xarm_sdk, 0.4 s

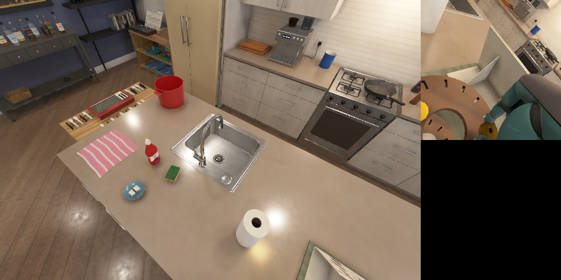R 607 237 1191, 2 -2 -100, 99 15 2, 2, tips 15 31 122, 16 63 122, 7 33 73, -8 29 66, -17 30 58. Base. Camera 673 801 1932, 61 22 -76, 36 -93 2
arm.set_servo_cartesian([606.7, 237.0, 1191.1, 178.9, 1.5, 98.5])
arm.set_gripper_position(21)
arm.move_thumb(15.3, 30.5, 122.3)
arm.move_index(16.3, 62.9, 122.4)
arm.move_middle(6.9, 32.6, 72.9)
arm.move_ring(-8.2, 29.2, 65.6)
arm.move_little(-17.1, 30.4, 58.3)
base.move(0.0, 0.0, 0.0)

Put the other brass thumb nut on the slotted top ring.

arm.set_servo_cartesian([605.0, 235.5, 1189.3, 178.9, 1.5, 98.5])
arm.set_gripper_position(0)
arm.move_thumb(16.4, 38.8, 120.0)
arm.move_index(17.0, 56.2, 121.4)
arm.move_middle(6.9, 32.6, 73.1)
arm.move_ring(-8.2, 29.5, 63.6)
arm.move_little(-16.1, 30.6, 58.7)
base.move(0.0, -0.2, 0.0)
